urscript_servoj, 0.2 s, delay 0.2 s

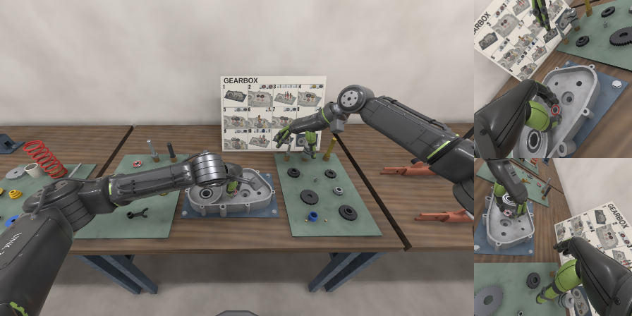R joints 83 43 -77 75 102 -64 -34, 585 -196 122, 0 0 -100, 49 87 0, 96, tips 15 -12 123, 21 106 124, 4 106 125, -13 107 122, -28 104 102. L joints 67 27 -79 109 38 -77 61, 482 11 37, 0 0 -100, -94 33 0, 20, tips 15 -28 124, 24 -63 125, 6 -64 125, -10 -43 56, -22 -42 51. Torso joints 328. Base. Head 0 43. Camera 106 -1 534, 73 0 -68, 0 -100 0
servoj([1.4404, 0.7592, -1.3444, 1.3050, 1.7827, -1.1229, -0.5858]) # right
rq_move(0) # right
set_thumb([0.015, -0.012, 0.123]) # right
set_index([0.021, 0.106, 0.124]) # right
set_middle([0.004, 0.106, 0.125]) # right
set_ring([-0.013, 0.107, 0.122]) # right
set_little([-0.028, 0.104, 0.102]) # right
servoj([1.1671, 0.4651, -1.3792, 1.8942, 0.6695, -1.3516, 1.0660]) # left
rq_move(201) # left
set_thumb([0.015, -0.028, 0.124]) # left
set_index([0.024, -0.063, 0.125]) # left
set_middle([0.006, -0.064, 0.125]) # left
set_ring([-0.010, -0.043, 0.056]) # left
set_little([-0.022, -0.042, 0.051]) # left
set_torso([0.328])
set_base([0.000, 0.000, 0.0000])
set_head([-0.0007, 0.7511])

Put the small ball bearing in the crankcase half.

servoj([1.4402, 0.7581, -1.3444, 1.3029, 1.7830, -1.1231, -0.5869]) # right
servoj([1.1620, 0.4630, -1.3816, 1.8900, 0.6639, -1.3473, 1.0663]) # left
rq_move(239) # left
set_thumb([0.016, -0.043, 0.120]) # left
set_index([0.022, -0.054, 0.124]) # left
set_middle([0.007, -0.059, 0.123]) # left
set_ring([-0.010, -0.043, 0.055]) # left
set_little([-0.021, -0.042, 0.051]) # left
set_base([0.000, 0.000, -0.0001])
set_head([0.0012, 0.7510])
